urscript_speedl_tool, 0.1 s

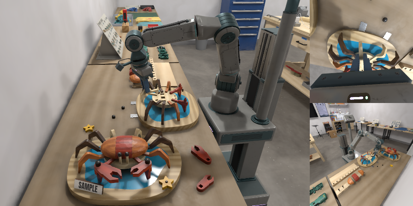R -36 460 914, 18 98 9, -49 1 87, 10. Base. Camera 593, 0 50 86, 100 0 0

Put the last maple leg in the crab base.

speedl(in_tool([0.020, 0.000, 0.090, 0.00, 0.00, 0.00]), a=5)
rq_move(255)
set_base([0.000, 0.000, 0.00])
